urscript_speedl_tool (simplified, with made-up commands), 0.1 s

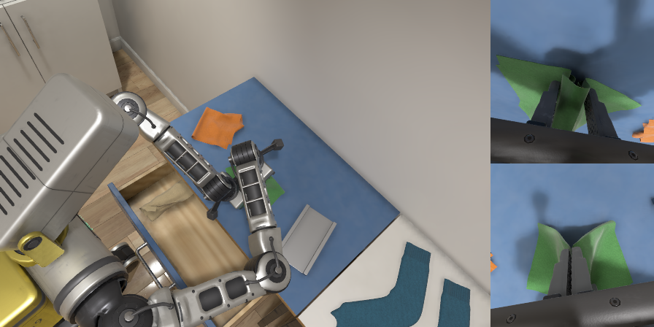R 149 892 524, 34 89 31, 67 0 -74, 2. L 96 966 482, 40 84 37, -67 0 74, 33. Base. Camera 1789, 9 85 52, 99 -11 0

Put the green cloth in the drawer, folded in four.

right: speedl(in_tool([0.000, 0.000, 0.000, 0.00, 0.00, 0.00]), a=5)
right: rq_move(255)
left: speedl(in_tool([0.000, 0.000, 0.000, 0.00, 0.00, 0.00]), a=5)
left: rq_move(179)
set_base([0.000, 0.000, 0.00])
